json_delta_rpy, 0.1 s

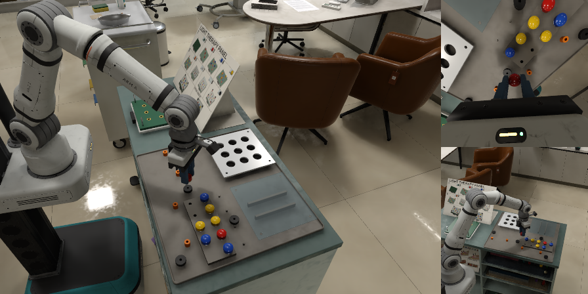R 509 -284 108, 0 0 -100, -58 -81 0, 25. Base. Camera 452 -918 781, 18 73 -66, 97 -22 1

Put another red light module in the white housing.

{"arm": {"position": {"x": -4.1, "y": 23.1, "z": -0.7}, "grip": 0.00}}
